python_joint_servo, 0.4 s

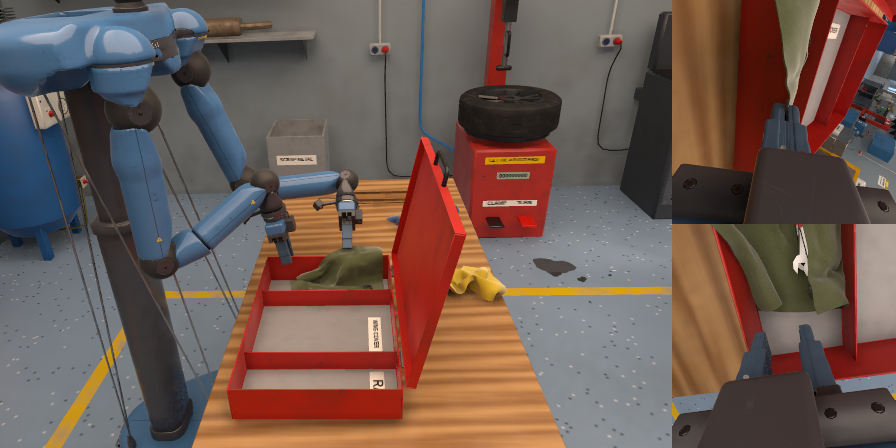R joints -35 -8 127 -6 -110 32, 349 -55 112, 17 1 -98, 0 -100 -1, 30. L joints -2 13 84 55 -92 6, 515 16 99, 0 -82 -58, 0 -58 82, 2. Torso joints 762. Base. Camera 547 -1281 834, -4 89 -45, 100 3 -4
right.servo_j([-0.606, -0.147, 2.222, -0.101, -1.925, 0.565])
right.gripper.move(0.030)
left.servo_j([-0.039, 0.220, 1.461, 0.956, -1.603, 0.113])
left.gripper.move(0.002)
torso.move(0.762)
base.move(0.000, 0.000, 0.000)

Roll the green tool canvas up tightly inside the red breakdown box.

right.servo_j([-0.605, -0.146, 2.219, -0.101, -1.924, 0.564])
left.servo_j([-0.110, 0.231, 1.587, 0.798, -1.665, 0.254])
left.gripper.move(0.001)
